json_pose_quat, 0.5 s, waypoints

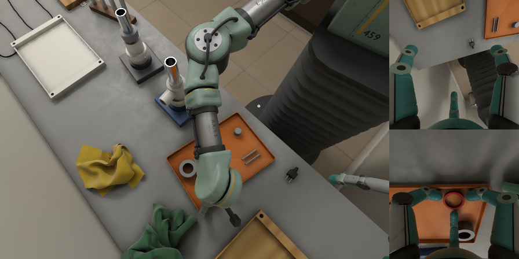R 607 -146 860, 0 0 -100, 63 -78 0, 48, tips 0 -32 133, 28 16 132, -28 16 133. L 477 106 1120, 0 0 -100, 0 -100 0, 142, tips 0 82 147, 71 -41 147, -71 -41 147. Base. Camera 657 -151 1511, -26 -22 -94, -59 81 -3
{"right": {"position": [0.607, -0.146, 0.860], "rotation": [0.002, -0.943, -0.334, -0.001], "gripper": 0.048, "thumb": [0.000, -0.032, 0.133], "index": [0.028, 0.016, 0.132], "middle": [-0.028, 0.016, 0.133]}, "left": {"position": [0.477, 0.106, 1.120], "rotation": [0.000, -1.000, 0.000, 0.001], "gripper": 0.142, "thumb": [0.000, 0.082, 0.147], "index": [0.071, -0.041, 0.147], "middle": [-0.071, -0.041, 0.147]}, "base": [0.000, 0.000, 0.000]}

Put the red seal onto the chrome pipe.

{"right": {"position": [0.607, -0.147, 0.859]}, "left": {"position": [0.477, 0.105, 1.121]}}
